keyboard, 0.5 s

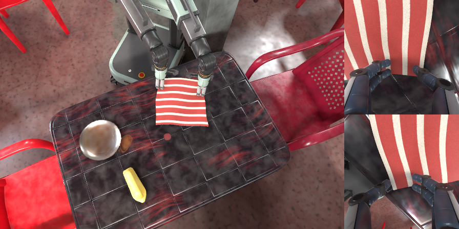R -48 1121 587, -1 100 0, -18 0 -98, 45, tips 0 -32 145, 12 30 146, -12 30 146. L 155 1122 549, 1 100 0, 18 0 98, 45, tips 0 32 145, 12 -30 146, -12 -30 146. Camera 1860, 0 94 34, 100 0 0

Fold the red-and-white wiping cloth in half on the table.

R> a5 r22 s26 i1 z5 thumb 0 -2 0 index 0 3 0 middle 0 3 0 L> a4 r22 s25 e1 j1 z6 thumb 0 3 -1 index 0 -2 -1 middle 0 -2 -1
